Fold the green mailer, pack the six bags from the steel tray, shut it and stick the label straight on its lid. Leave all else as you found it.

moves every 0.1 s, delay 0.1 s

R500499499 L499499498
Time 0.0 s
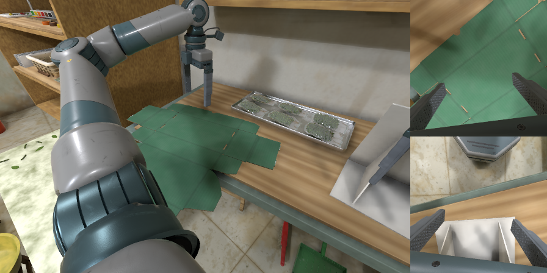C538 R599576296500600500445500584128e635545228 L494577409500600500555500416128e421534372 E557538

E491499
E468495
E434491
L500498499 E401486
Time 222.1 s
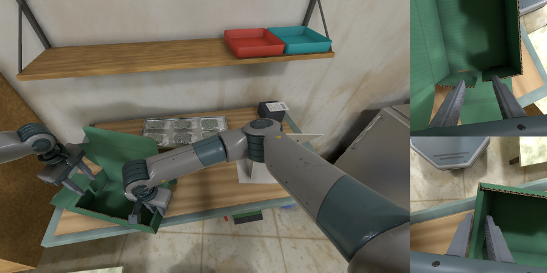C546 R460666317501600507403499523025e541589334 L391656336504600502478503402051e342563268 E500546

R497505500
R497510500500500500508
R498514500
R499515500
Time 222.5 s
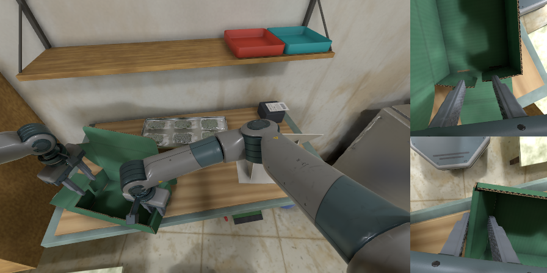C546 R459669317501600507403500523035e540590333 L391656336504600503478503402051e342563268 E500546

R500512500
R501508500
R502504499
R503502499500500500493
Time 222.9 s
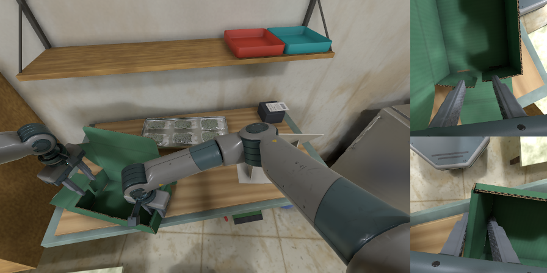C546 R459672317501600507403500523035e540592332 L391656336504600503478503402051e342563268 E500546

R504500498
R504499498500500500491
R505499498
R505500498500500499490
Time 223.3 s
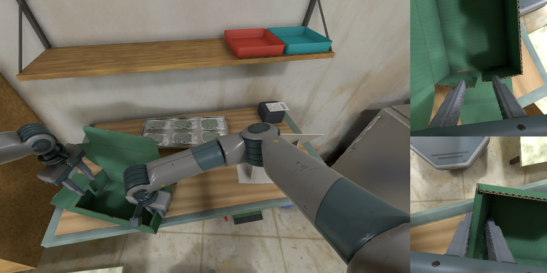C546 R460672317500600507403498523025e541592333 L391656336504600503478503403051e342563268 E500546

R505500498499500498490
R504500498
R503501498499500498493
hold
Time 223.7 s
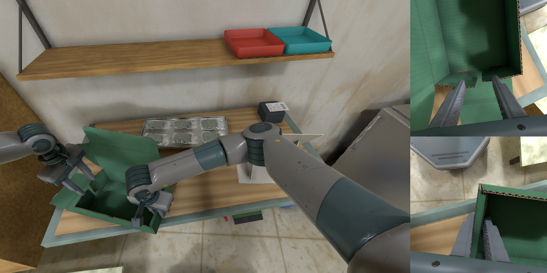C546 R461671316500600507403499523015e542592333 L391656336504600503478503403051e342563268 E500546

R502501499500500499492
R502501499500500499493
hold
hold
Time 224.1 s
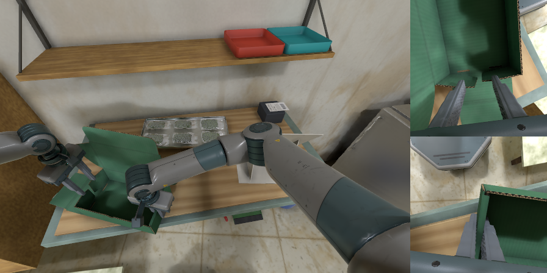C546 R462671316501600507403500523009e542592333 L391656336504600503478503403051e342563268 E500546

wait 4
R499503500
R499505500
R499508500
R499510500
R499512500
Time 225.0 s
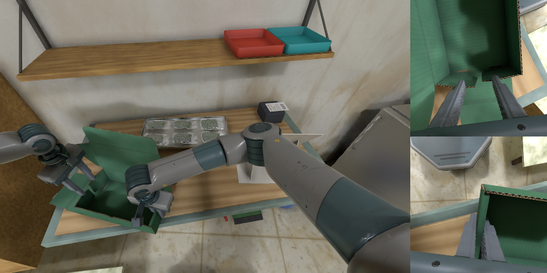C546 R462672317502600507403500523009e541592333 L391657336503600503478503403051e342563269 E500546

R499513500500500500500
hold
R499511500
hold
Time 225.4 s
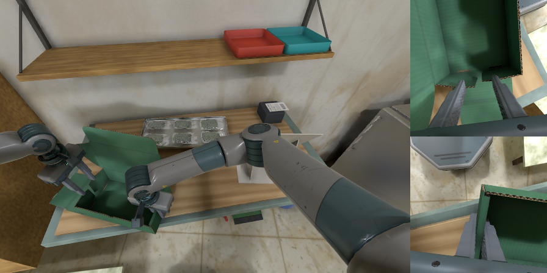C546 R462673317502600507403500523010e541592333 L391657337503600503478503403051e342563269 E500546

hold
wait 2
Le501507500
Le501512498
Le501516496
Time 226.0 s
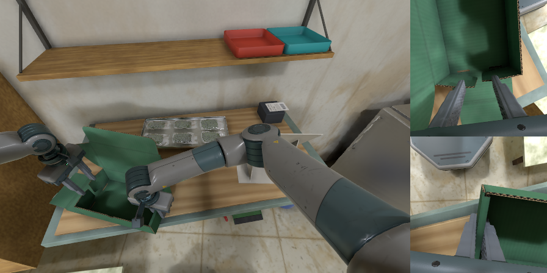C546 R462673317502600507403500523009e541592333 L391657337503600503478503403051e342564269 E500546

Le501518495
Le501519495
Le501519495
Le502520495
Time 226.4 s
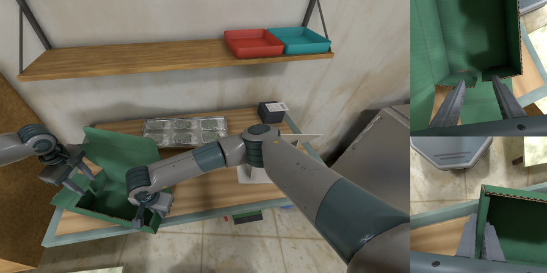C546 R462674317502600507403500523009e541593333 L391657336503600503478503403051e342568267 E500546

Le502520495
Le503521495
Le503522495
Le504523495
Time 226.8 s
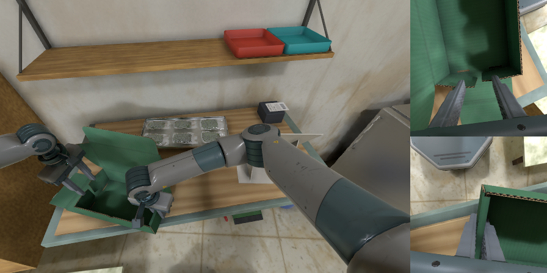C546 R462673317502600507403500523009e541592333 L391656336503600503478503402051e343575265 E500546

Le505524494
Le505525494
Le506527494
Le507528494
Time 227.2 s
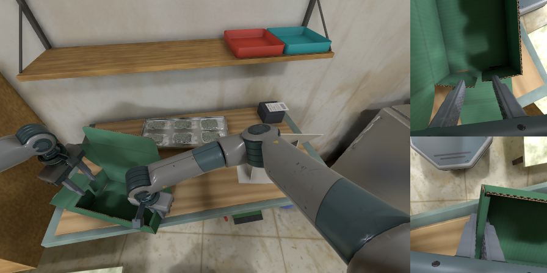C546 R462674317502600507403500523009e541593333 L391657336503600503478503402051e344580263 E500546

Le509530494
L502508497e510532494
Le512534494
Le513536494
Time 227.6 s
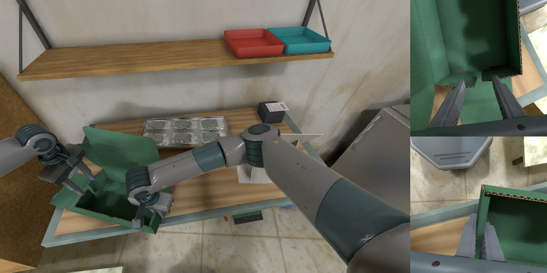C546 R462674317502600507403500523009e541593333 L391657336503600502478503403051e346589261 E500546

Le516538494
Le518539494
Le520540494
Le517532496
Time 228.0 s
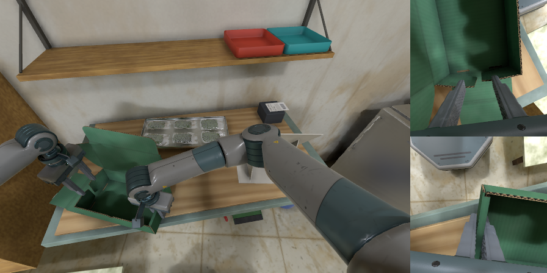C546 R462674317502600507403500523009e541593333 L391657336503600502478503403051e352602260 E500546

hold
hold
hold
hold
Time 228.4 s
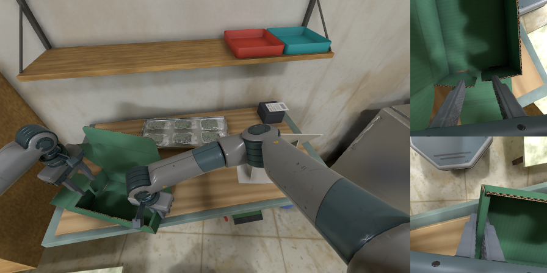C546 R462674317502600507403500523009e541593333 L391657336503600502478503403051e354606259 E500546

R499505500500500501495 L499503496499501499497
R499502500500500501495 L497497493499500499486e493491495
R499500499 L491489489501497498500e486482487
R499498499 L486481485502492497495e482476478
